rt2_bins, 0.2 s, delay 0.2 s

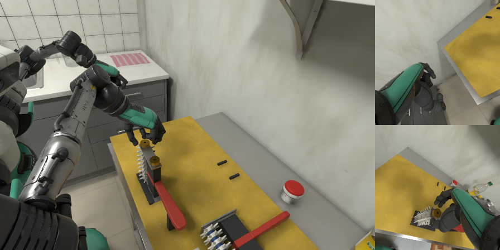R 431 -117 218, 0 0 -100, 99 -17 0, 37, tips 14 21 124, 24 74 125, 6 74 126, -10 40 64, -21 40 57. L 417 218 210, 0 0 -100, -100 0 0, 28, tips 16 -17 107, 16 -77 107, 6 -44 74, -10 -40 66, -22 -39 60. Base. Camera 298 -564 613, 42 69 -59, 87 -49 6

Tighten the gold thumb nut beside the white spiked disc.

0 127 127 128 128 128 215 158 128 128 128 128 128 128 128 128 128 128 128 128 128 128 128 128 128 128 128 128 128 181 128 128 128 128 128 128 128 128 128 128 128 128 128 128 128 128 128 128
